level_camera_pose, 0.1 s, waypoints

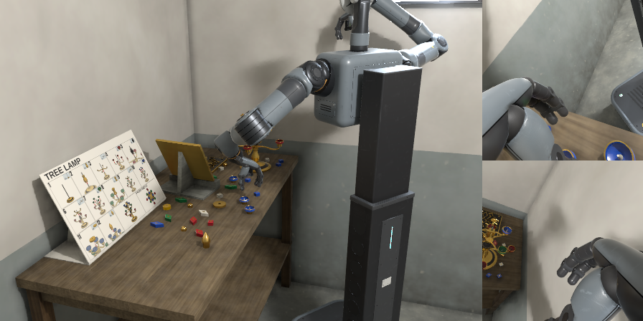R 469 167 2089, -1 100 0, -64 -1 77, 58, tips 17 10 123, 27 84 124, 6 84 124, -13 40 66. L 22 706 1676, -2 100 1, -82 -1 -57, 58, tips 16 -9 123, 27 -84 124, 6 -84 125, -13 -41 66. Base. Camera 810, -1 34 94, 100 2 0
R617542772499600500436499577058t500500500i500500500m500500500r500500500 L505677669498600501418499443058t500500500i500500500m500500500r500500500 B500500500

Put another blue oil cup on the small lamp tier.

R617542772499600500436499577057t500501500i500499500 L503684661499600500413499451057r500500499
